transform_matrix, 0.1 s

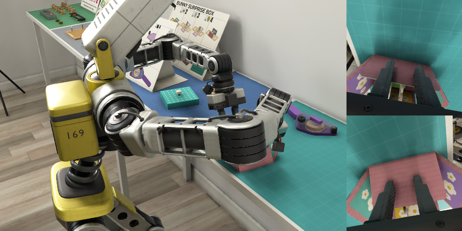R 420 -173 53, -3 38 -92, -100 -7 0, 29. L 410 -31 54, 2 -38 -92, 100 7 -1, 31. Base. Camera -92 -1053 713, 26 84 -47, 95 -32 -5
right matrix: 0.066 -0.997 -0.026 0.420 -0.921 -0.071 0.383 -0.173 -0.384 -0.002 -0.923 0.053; gripper: 0.029
left matrix: -0.068 0.997 0.021 0.410 0.921 0.071 -0.382 -0.031 -0.383 -0.006 -0.924 0.054; gripper: 0.031
base: 0.000 0.000 0.000

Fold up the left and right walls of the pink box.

right matrix: 0.063 -0.997 -0.031 0.419 -0.906 -0.071 0.418 -0.161 -0.419 0.002 -0.908 0.053
left matrix: -0.064 0.998 0.029 0.410 0.909 0.070 -0.410 -0.041 -0.411 0.000 -0.912 0.053
